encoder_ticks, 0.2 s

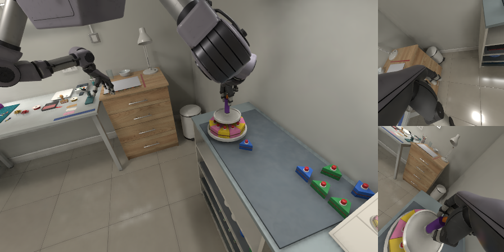R joints -32 47 115 59 -45 -35, 303 -375 192, -1 -2 -100, 72 69 -2, 29, tips 15 25 125, 22 69 125, 5 69 126, -11 40 66, -27 38 60. L joints -46 13 135 6 -72 6, 167 304 212, -33 4 -94, -94 5 34, 96, tips 15 12 123, 26 -105 124, 5 -106 125, -16 -106 122, -40 -102 103. Torso joints 718. Base. Camera -419 -599 604, 69 43 -58, 46 -88 -11
1683,2579,3361,2724,1536,1645,29,15,25,125,22,69,125,5,69,126,-11,40,66,-27,38,60,1526,2192,3588,2114,1233,2114,96,15,12,123,26,-105,124,5,-106,125,-16,-106,122,-40,-102,103,718,0,0,2048

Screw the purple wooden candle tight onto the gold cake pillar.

1789,2593,3291,2931,1341,1292,29,15,24,125,22,68,125,5,69,126,-11,40,66,-27,38,59,1526,2193,3588,2113,1233,2115,96,15,12,123,26,-105,124,5,-106,125,-16,-106,122,-40,-102,103,718,0,0,2048
